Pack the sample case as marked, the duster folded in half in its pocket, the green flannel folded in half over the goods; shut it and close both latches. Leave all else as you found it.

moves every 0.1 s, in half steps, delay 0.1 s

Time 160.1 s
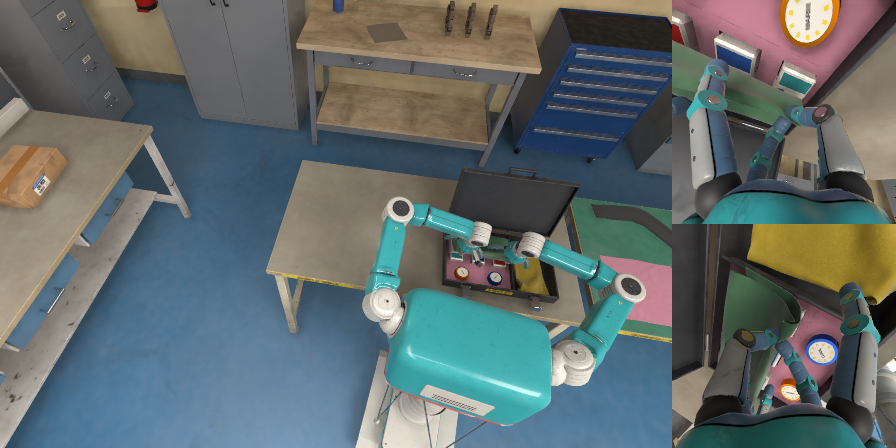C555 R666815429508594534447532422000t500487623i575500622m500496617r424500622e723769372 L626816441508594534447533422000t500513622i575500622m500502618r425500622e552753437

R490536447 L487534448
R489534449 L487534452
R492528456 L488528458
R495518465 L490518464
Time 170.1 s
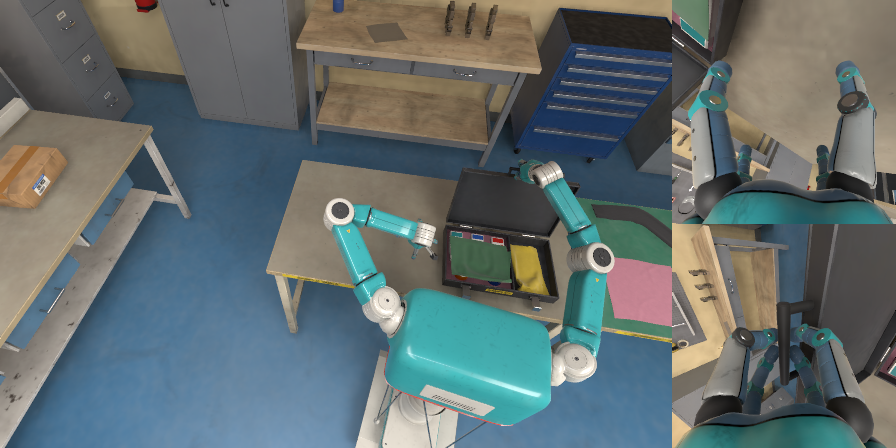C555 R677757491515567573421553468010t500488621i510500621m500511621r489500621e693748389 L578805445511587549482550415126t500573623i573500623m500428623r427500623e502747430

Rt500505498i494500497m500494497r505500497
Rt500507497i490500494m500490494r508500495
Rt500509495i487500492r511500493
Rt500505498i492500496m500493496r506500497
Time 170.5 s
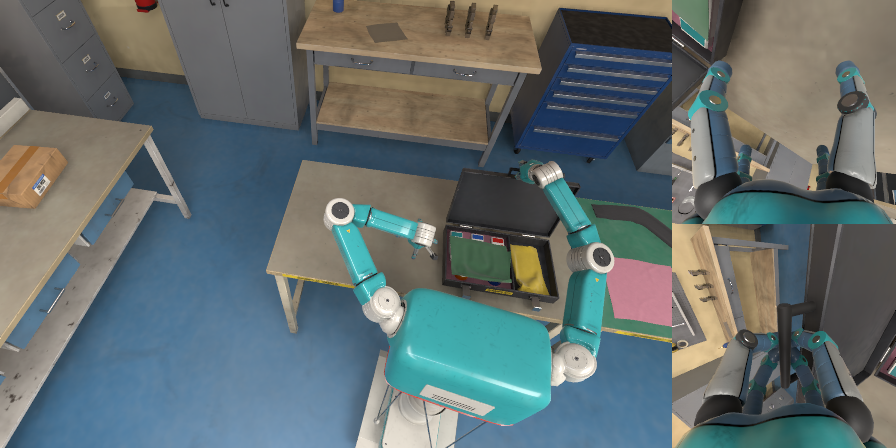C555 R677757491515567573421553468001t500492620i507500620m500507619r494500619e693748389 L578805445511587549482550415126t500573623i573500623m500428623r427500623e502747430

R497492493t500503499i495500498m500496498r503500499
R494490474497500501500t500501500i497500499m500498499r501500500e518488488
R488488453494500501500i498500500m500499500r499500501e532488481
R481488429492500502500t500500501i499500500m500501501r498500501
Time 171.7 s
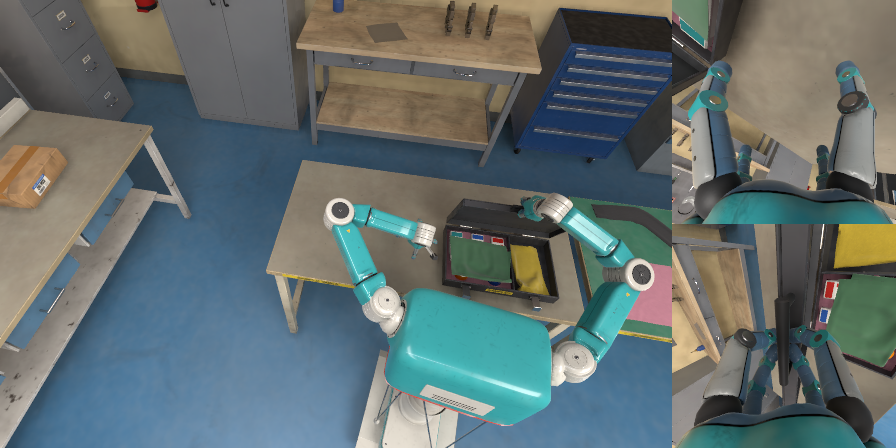C555 R667762442512580559419542459013t500486623i513500623m500513623r487500623e716746374 L578805445511587548482550415126t500573623i573500623m500428623r427500623e502747430

R482542413485500504500
R480550416485500504500
R480560416486500503500i499500500
R483568418486500503500
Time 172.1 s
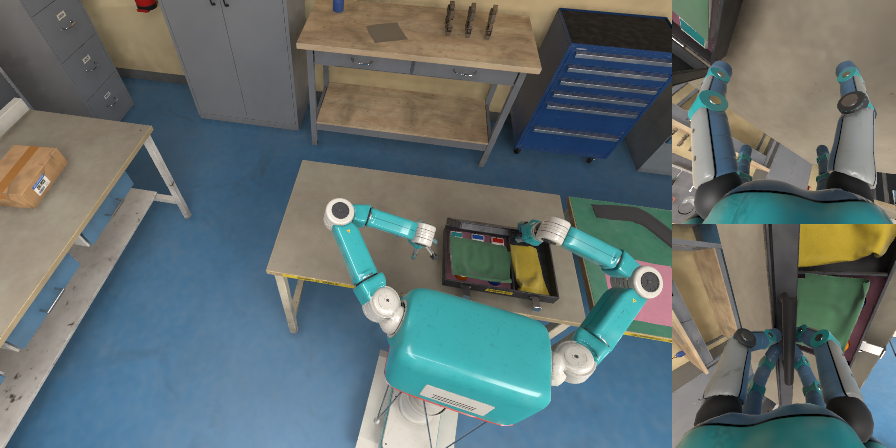C555 R663772426510585551418536455013t500487623i514500623m500514624r487500623e720748371 L578805445511587549482550415126t500573623i573500623m500428623r427500623e502747430

R488574426486500503500
R488580436486500503500m500499499
R484584445485500504500i499500499
R482588452485500504500
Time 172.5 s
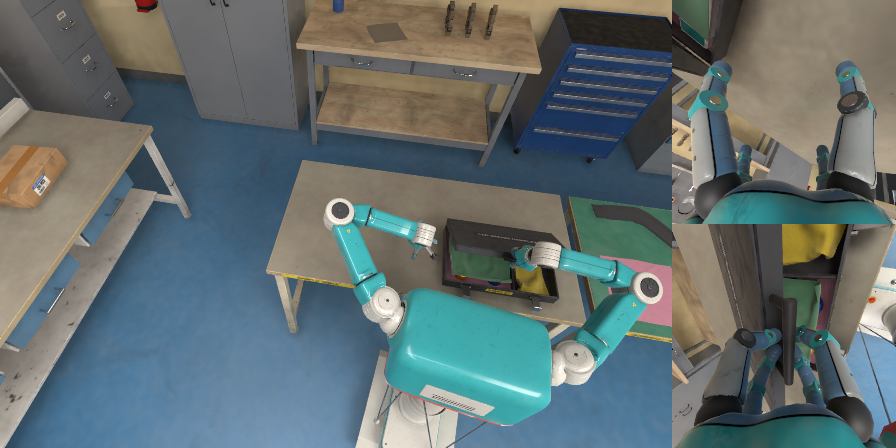C555 R660792409508591541418529452013t500487623i513500624m500513623r487500623e724758369 L578805445511587549482550415126t500573623i573500623m500428623r427500623e502747430

R486590457486500503500
R492588463489500502500
R494580469489500502500
R497568476491498503500
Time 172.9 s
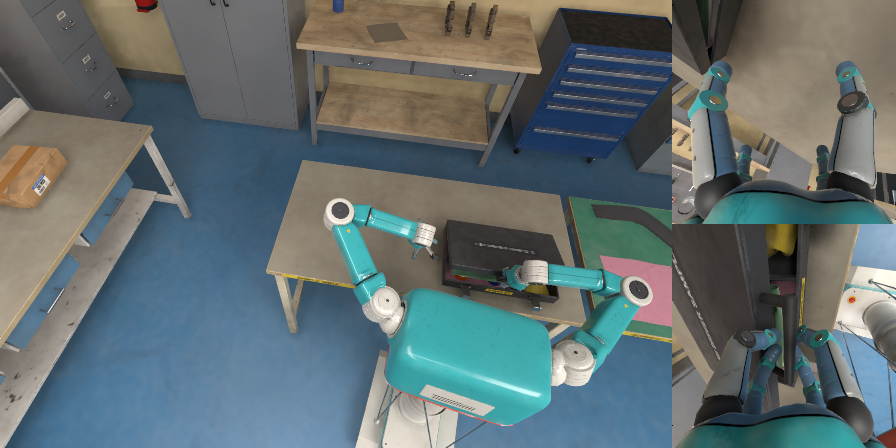C555 R658813401507594532417523449013t500487623i513500623m500513623r487500623e725769370 L578805445511587549482550415126t500573623i573500623m500428623r427500623e502747430

R498558482492500502500
R498544489494500501500m500499500
R496534495494500501500
R495528497
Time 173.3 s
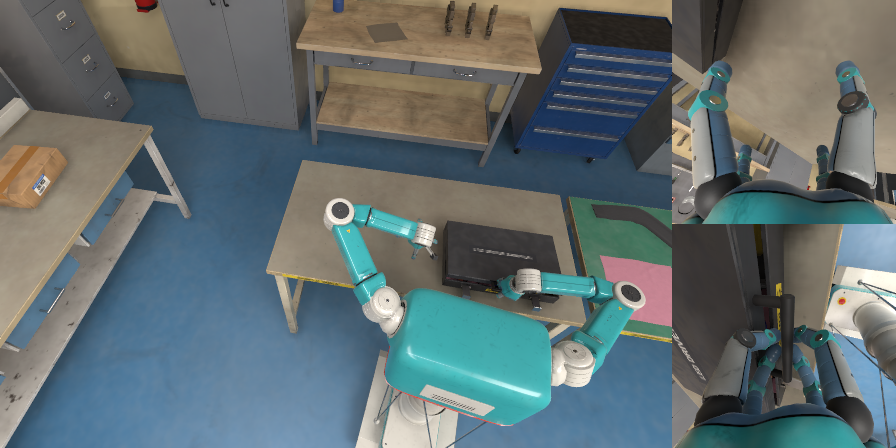C555 R657824398506596527417520448013t500487623i513500623m500513623r487500623e725777369 L578805445511587549482550415126t500573623i573500623m500428623r427500623e502747430

R496522495497500501500
R498510496
hold
hold
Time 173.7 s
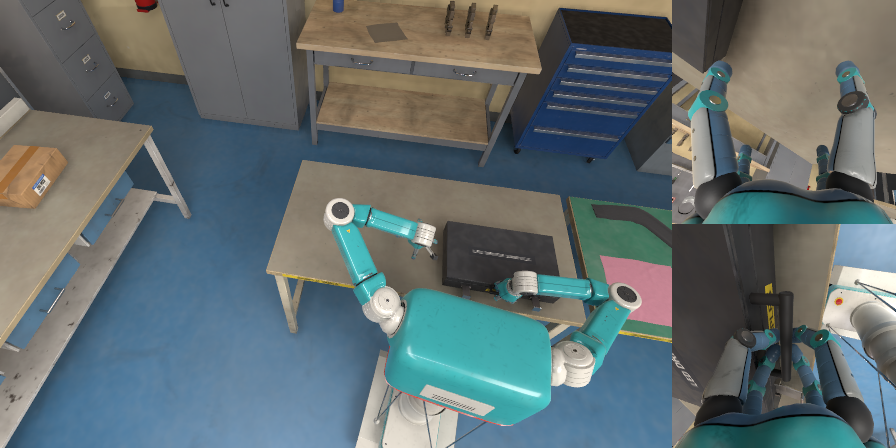C555 R657828398505596526417519447013t500487623i513500623m500513623r487500623e725779369 L578805445511587549482550415126t500573623i573500623m500428623r427500623e502747430

Rt500496500i505500500m500505500r495500500 L519492496506500499500t500496500i495500500m500504500r504500500
Rt500491500i510500500m500510500r490500500 L541486494511500498500t500488500i487500500m500512500r512500500
R501498498 L567482490514498497500r512500500
R500496500t500494500 L586482488519498496500t500490500i489500500m500510500r511500500
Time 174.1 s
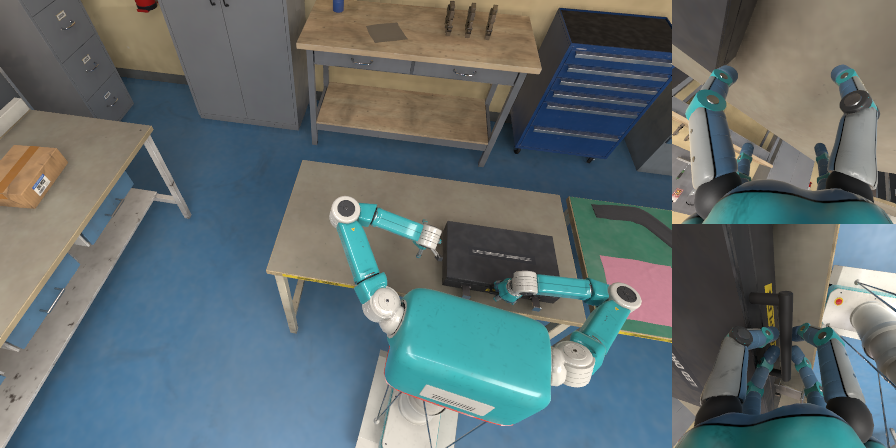C555 R657828398505596526417519447026t500480623i520500623m500520623r483500622e725779369 L587803445512583554483556419112t500563624i562500623m500437624r437500624e512746434

R500488500r493500501 L594486490521500495500t500493500i490500500m500510500r511500500
R501478498r492500501 L598490492519500496500t500494500i495500500m500504500r504500500
R499462497r492500502 L598490492519500496500t500495500i495500500m500503500r504500500
R501448498r492500502 L601490491519500496500t500495500m500503500r503500500
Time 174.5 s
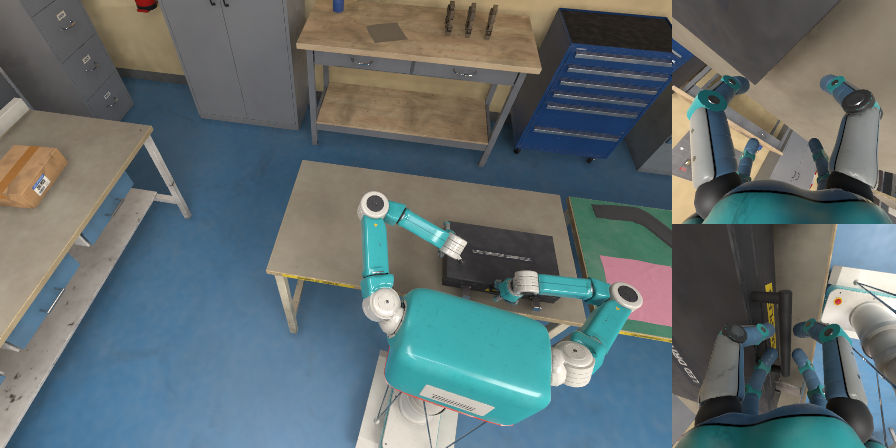C555 R657824397505596526417519447032t500477623i523500623m500523623r477500623e725776369 L608801443513574566485568428097t500555624i554500623m500444624r445500623e537746437

R508448503502496497500r498500501 L602492490521500495500t500500499
R518454510507490493500r502500500 L600494489521500495500t500499500m500503500
R529464518512484486500 L594498490521500495500t500501500i496500500m500502500r503500500
R538472526516480480500 L582504493518500495500t500491500i484500499m500514499r514500499
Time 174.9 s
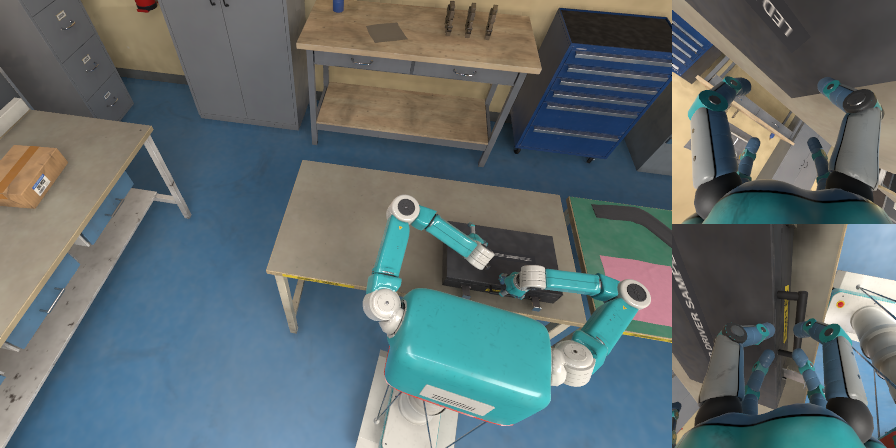C555 R661814400509594532422526443032t500477623i523500623m500523623r476500624e727769368 L630800442515562577487578439093t500553623i552500623m500447624r448500623e560748433

R545474531519478479500 L561504496512502496500t500498500i496500500m500503500r504500500
R549476534519478479500 L540502498507502497500i503500500m500499500r498500500
R554478535519478479500 L521498497m500494500r493500500
R557478537519476479500 Li506500500
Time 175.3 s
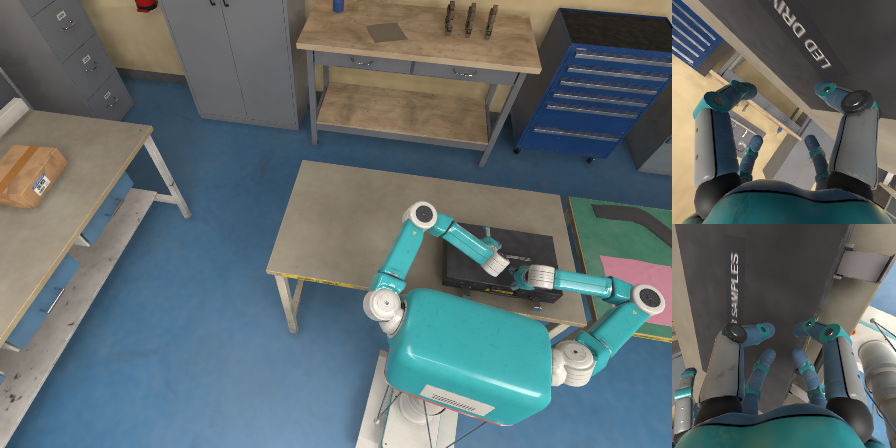C555 R672810408516587547438546436032t500477623i523500623m500523623r477500623e732765360 L640802442516557580488582444087t500551624i549500623m500450624r451500623e569750430

R559476538521476480500
R561474539521478480500 L498496499
R561474539519478479500
R559476538519478479500
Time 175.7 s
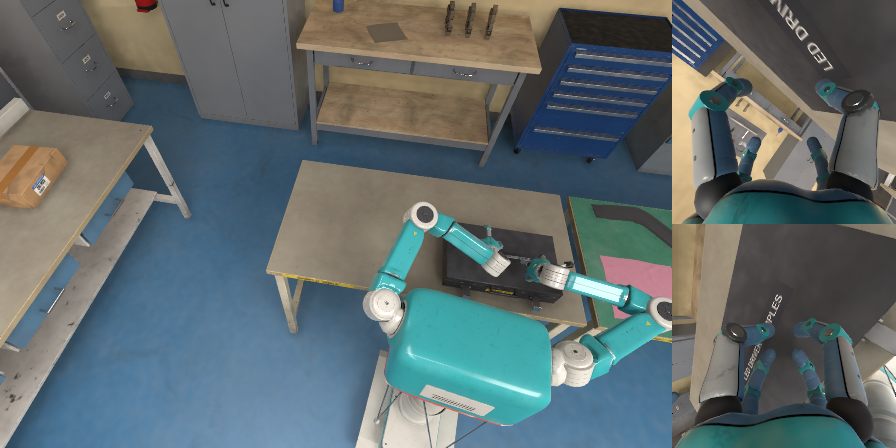C555 R685805417519576562458564435032t500477623i523500623m500523623r477500623e738763348 L640802442517557580488582444089t500551623i551500623m500449623r449500623e569750430

R558480535519478479500
R555486533519478479500
R548490528518478481500
R542492524517480482500
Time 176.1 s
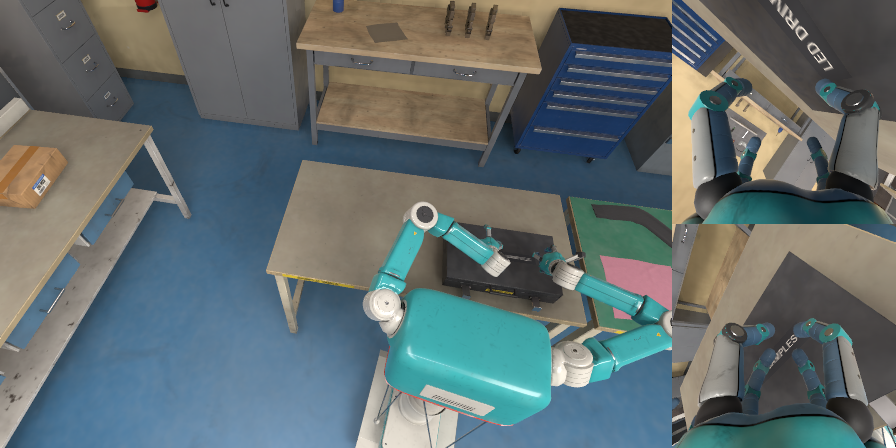C555 R697802425518563575480577440032t500477623i523500623m500523623r477500623e741762337 L640802442517557580488582444089t500551623i551500623m500449623r449500623e569750430

R534494518512486489500
R525494513506492495500
R514494507
hold
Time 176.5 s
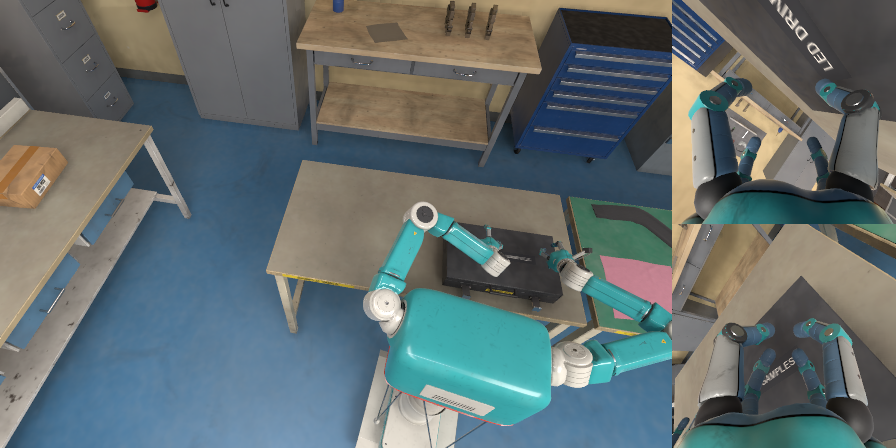C555 R703801429516558580489581443032t500477623i523500623m500523623r477500623e742762332 L640802442517557580488582444089t500551623i551500623m500449623r449500623e569750430

hold
hold
B496500500
B486500500
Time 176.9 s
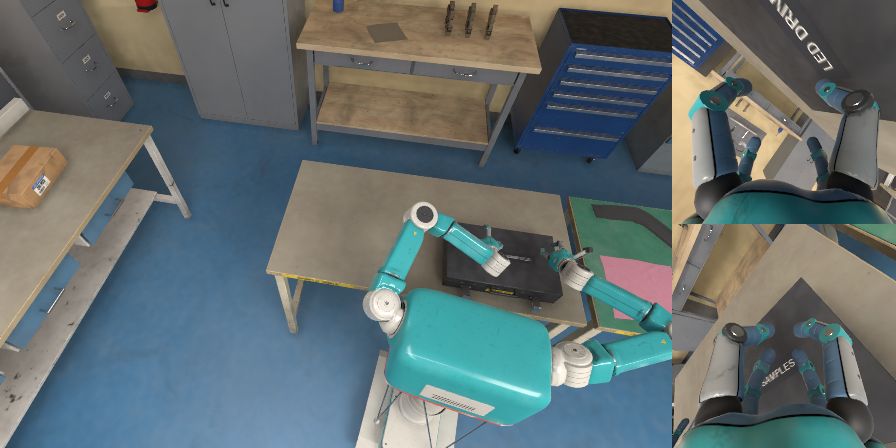C555 R703801429516558580488581443032t500477623i523500623m500523623r477500623e742762332 L640802442517558580488582444089t500551623i551500623m500449623r449500623e569750429

B472500500
B459500500
B450500500
B445500500
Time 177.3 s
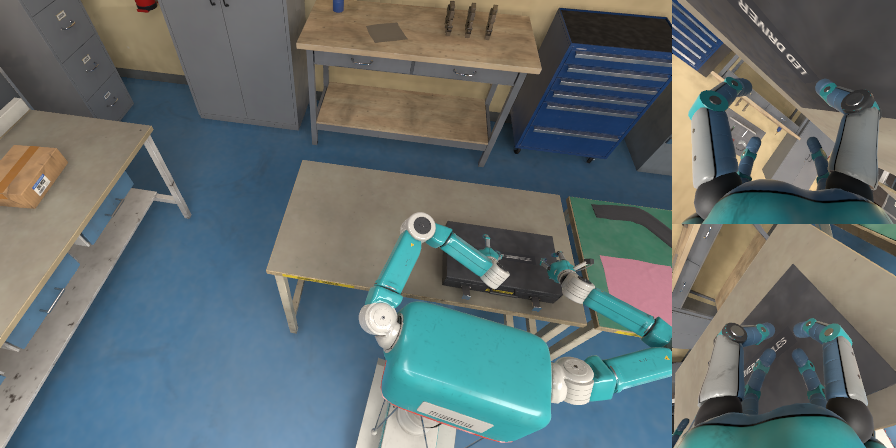C555 R697801412516558580488582443032t500477623i523500623m500523623r477500623e737762316 L635801425517557580488582444089t500551623i551500623m500449623r449500623e564750413

B445500500
B448500501
B456500501
B467500501
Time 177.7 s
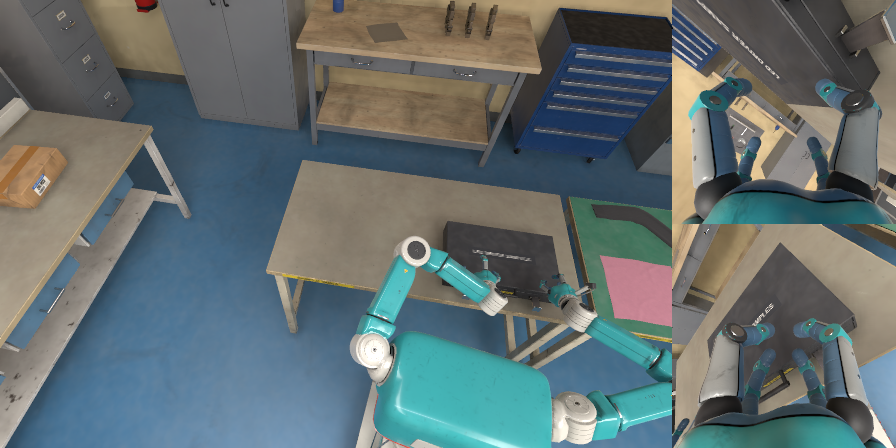C555 R690801391516558580488582443032t500477623i523500623m500523623r477500623e730762295 L628801404517557580488582444089t500551623i551500623m500449623r449500623e557750392

B482500501
hold
hold
hold
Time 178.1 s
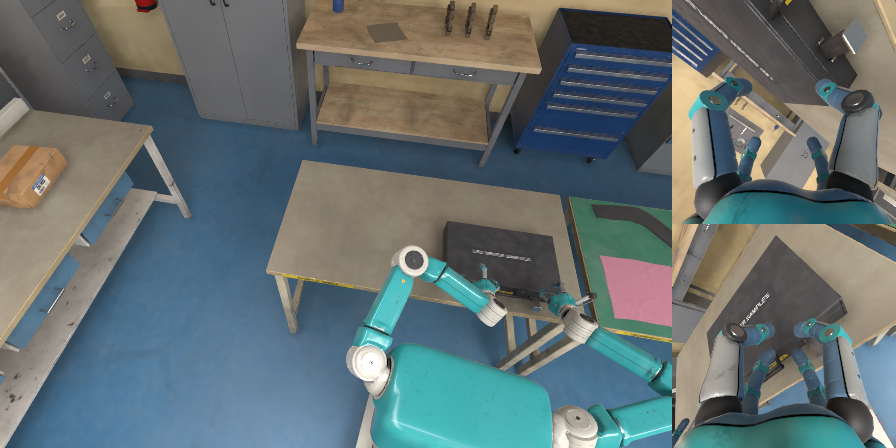C555 R689801388516558580488581443032t500477623i523500623m500523623r477500623e728762291 L627802401517558580488582444089t500551623i551500623m500449623r449500623e555750388

hold
hold
hold
R499518494t500495500i505500500m500505500r495500500 L498516492 B500500500
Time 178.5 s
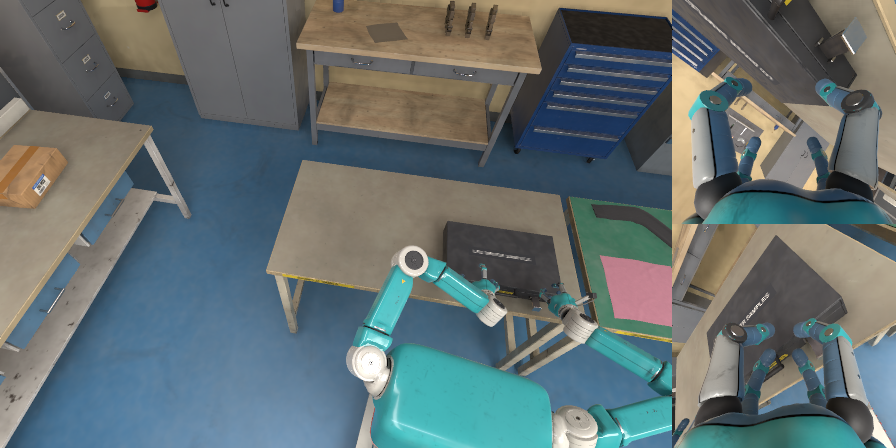C555 R689801387516558580488581443032t500477623i523500623m500523623r477500623e728762291 L627802400517557580488582444089t500551623i551500623m500449623r449500623e555750388

R499540487t500486500i514500500m500514500r487500500 L494538484
R498560482t500479500i521500500m500521500r479500500 L492556480
R500568483503498499500t500476500i525500500m500525500r475500500 L492564480500498500500
R498566489 L495564487
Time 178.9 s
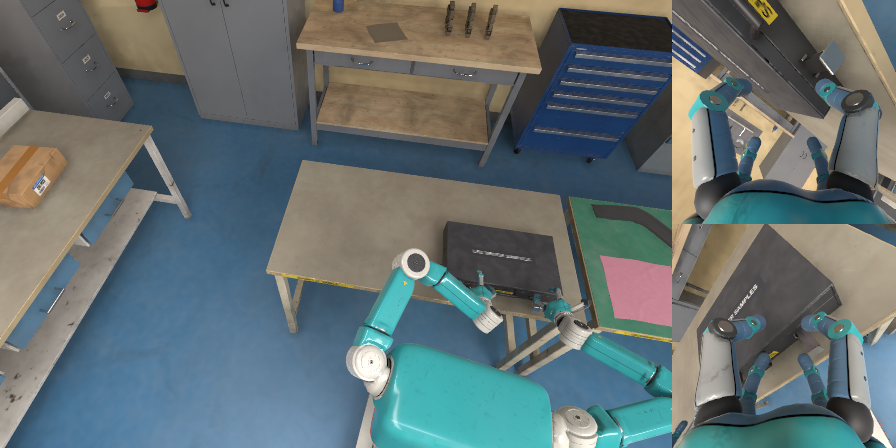C555 R689812385516558580488582443062t500461623i537500623m500537624r463500624e729766290 L625811397516557580489582444089t500551623i551500623m500449623r449500623e557754388

R498560496 L499558497
R502554508 L499554509
R504546515 L500548517
R506526523 L504530527
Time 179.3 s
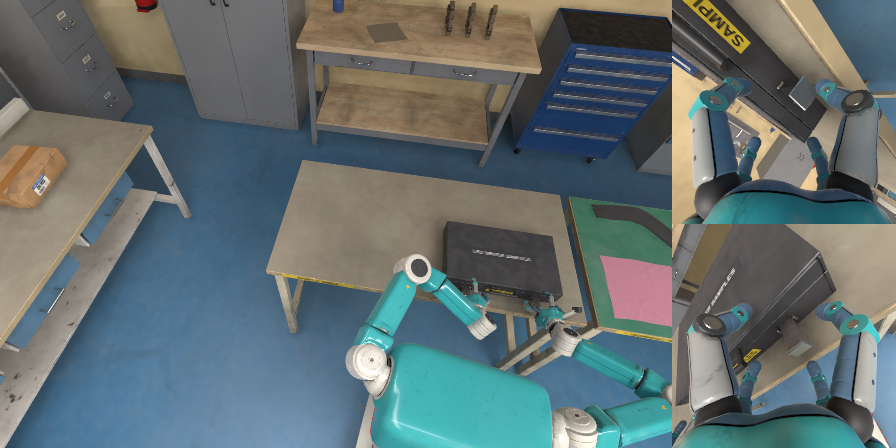C555 R689827386516557581489582444089t500449623i551500623m500551623r449500624e728777291 L625826399516557580489582444089t500551623i551500623m500449623r449500623e560764388

R506504531 L506512533
R505486528 L506492531
R505476521 L503478521
R502468511 L502466511
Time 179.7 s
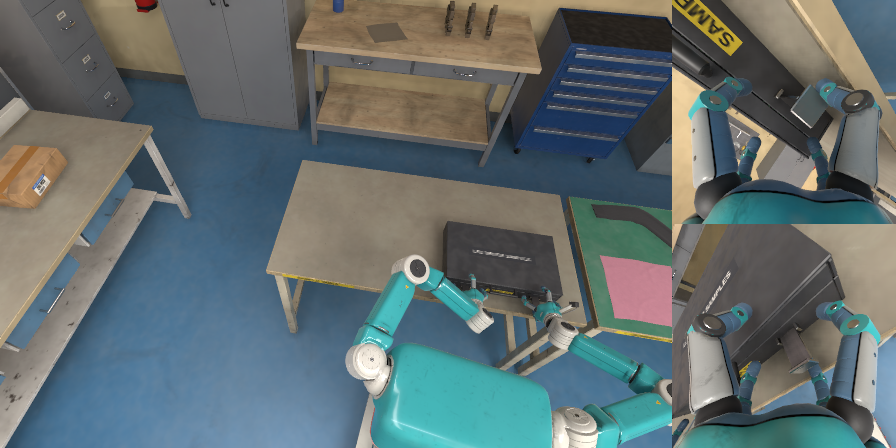C555 R691826392516557581489582444091t500449623i552500623m500553623r448500624e728777295 L626826405516558580489582443090t500552623i551500623m500449623r449500623e558764389

R500462507 L500462507
R502464511m500498500 L499466509
R503470517 L500468514
R504472519 L502470518
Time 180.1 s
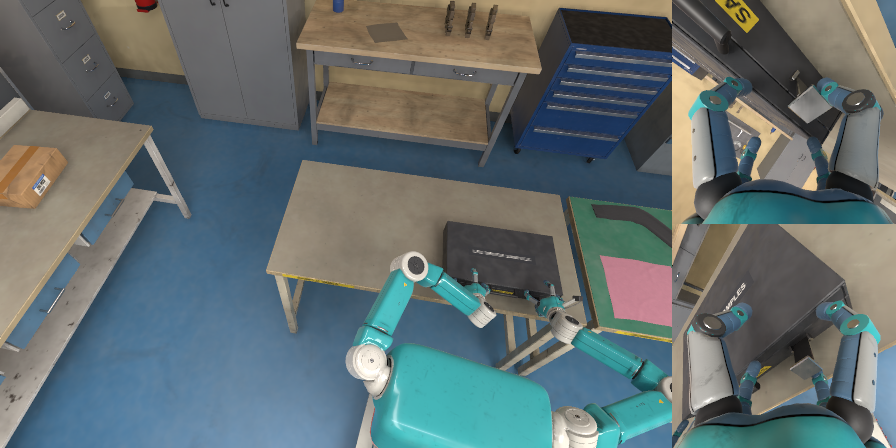C555 R691819395516557581489582444091t500449623i552500623m500553623r448500624e727774296 L626820407516558580489582444090t500553623i551500623m500449623r449500623e556760389

R503472517m500498500 L504474519
R501478516m500497500 L505480518t500498500
R500486517 L505486518
R501488520 L504492519t500498499
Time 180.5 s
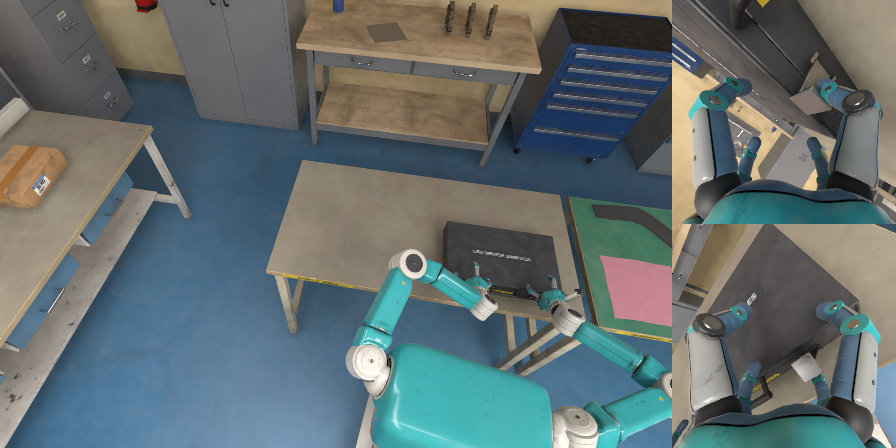C555 R692815399516557581489582444090t500449623i552500623m500552623r448500624e727772299 L627816411516558580489582444090t500552623i551500623m500449623r449500623e555757390

R504490519 L504494519
R502492511 L500496510t500500499
Rm500500501 Lt500500501
Rm500499500 L501496503t500499501
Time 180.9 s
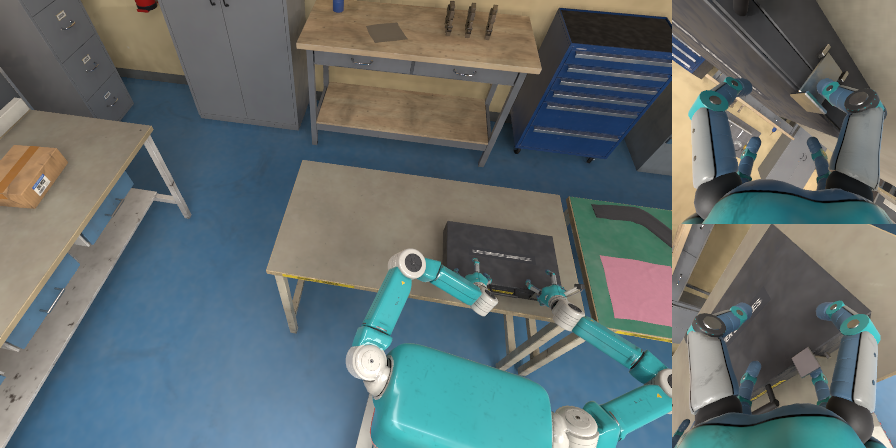C555 R692814401516557581489582444090t500449623i552500623m500552623r448500624e726772301 L628816414516558580489582443091t500553622i551500623m500449623r449500623e555757390

R500498500 Lt500498501
R499496497m500498500 L498496499
R495492482 L496490485503500499500
R492484463 L494478467t500497501e501494498
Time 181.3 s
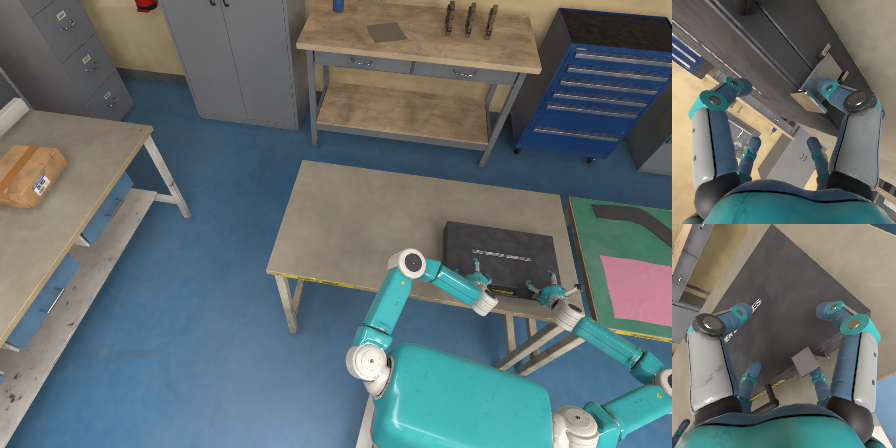C555 R692814400516557581489582444090t500449623i552500623m500552623r448500624e727772300 L627815413516558580489582444090t500552623i551500623m500449623r449500623e555757390

R491472450496500499500 L490466452497500501500t500499500
R492460448490500500500m500501500 L487458448492500502500
R493448449481500504500 L486446449482500505500t500501500
R497438447471500507500 L485434451474500506500t500501500
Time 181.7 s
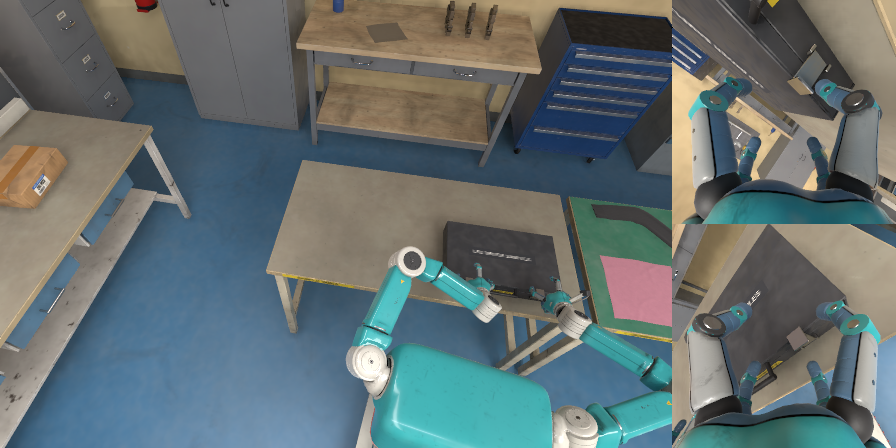C555 R690807389515564576488577438089t500449623i552500623m500551623r448500624e728763293 L625806402515563576488578438089t500551623i551500623m500449623r449500623e553752389

R497432452468500507500 L480430455469500506500
R495434458471500507500 L479434459469500506500
R494448467477498506500 L484448470477498506500
R498464474483500503500 L492466480485498504500
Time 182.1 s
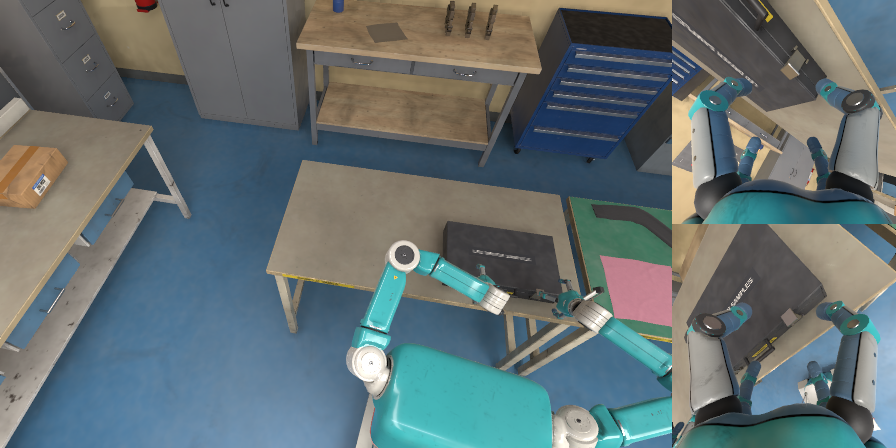C555 R690795380512577562485563424090t500448623i552500623m500552623r448500624e727755290 L622795394513577562485564424089t500552623i551500623m500449623r449500623e549745389

R500482486492500502500 L498482489492500502500
R499492494 L498492496
hold
hold
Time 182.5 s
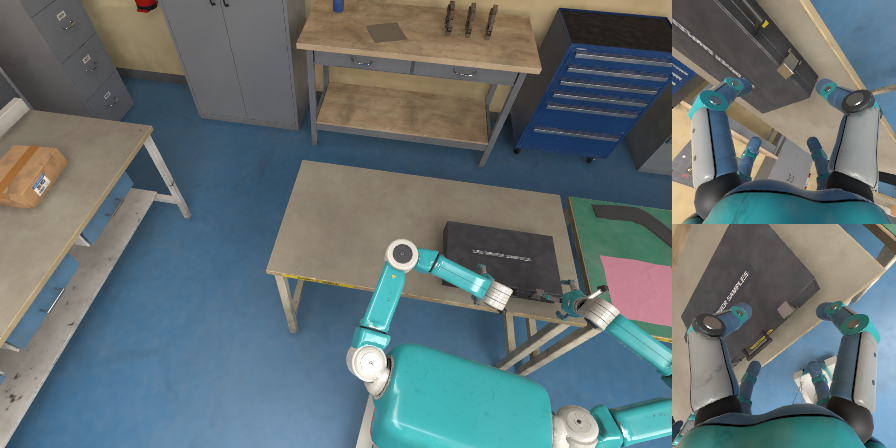C555 R689792378511581558485559421090t500448623i552500623m500552623r448500624e727752289 L621792392512581558485559421089t500552623i551500623m500449623r449500623e548743389

hold
hold
hold
hold
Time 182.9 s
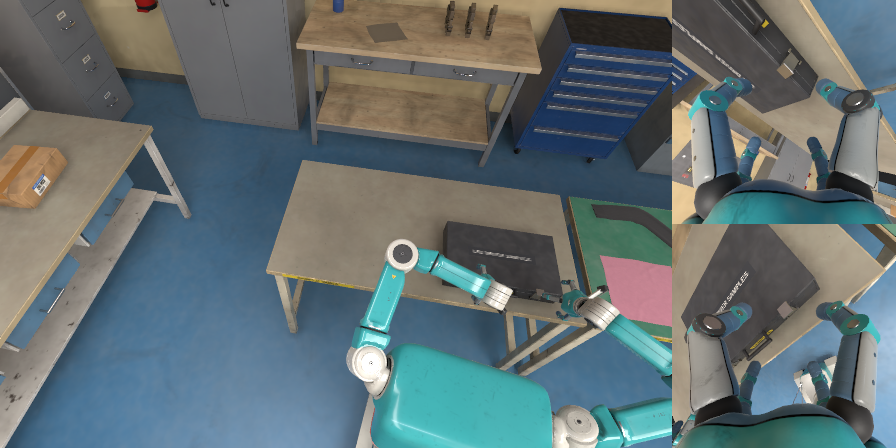C555 R689792378511581558485559421090t500448623i552500623m500552623r448500624e727752289 L621792392511581558485559421089t500552623i551500623m500449623r449500623e548743389

hold
hold
hold
hold
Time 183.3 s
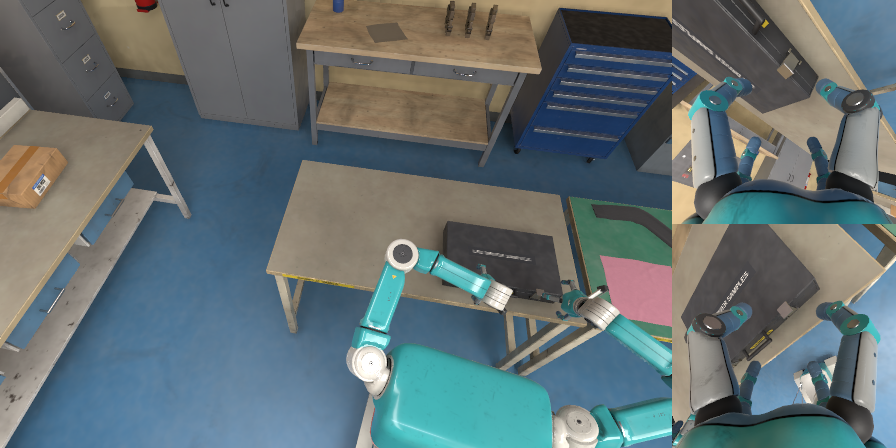C555 R689792378511581558485559421090t500448623i552500623m500552623r448500624e727752289 L621792392512580558485559421089t500552623i551500623m500449623r449500623e548743389

hold
hold
hold
hold
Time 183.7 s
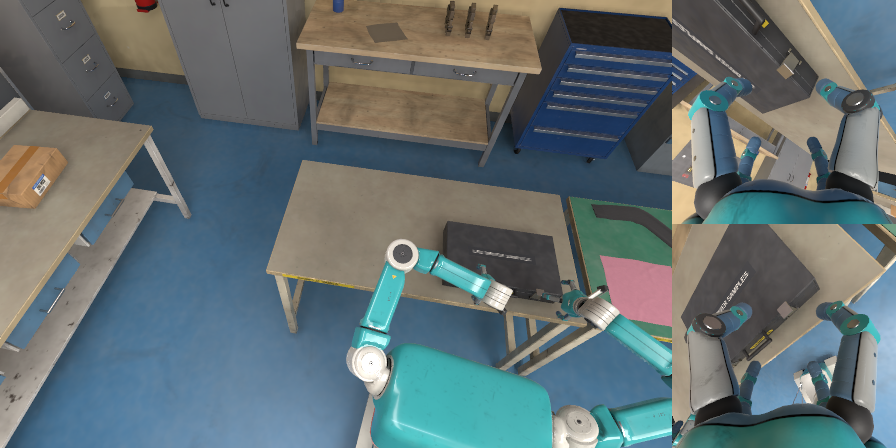C555 R689792378511581558485559421090t500448623i552500623m500552623r448500624e727752289 L621792392512580558485559421089t500552623i551500623m500449623r449500623e548743389

done
